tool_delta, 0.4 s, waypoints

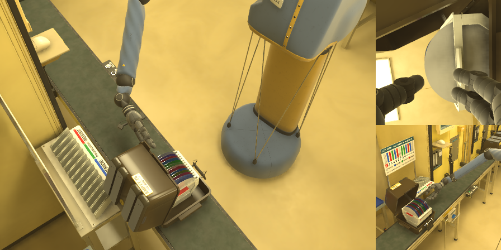R -148 1614 953, 52 14 -84, 5 98 19, 41, tips 0 -33 176, 15 31 178, -15 31 178. Base. Camera 1811, 1 84 55, 100 -2 0

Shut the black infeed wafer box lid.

R478468485504522543530t500486500i500514500m500515500 B500500500
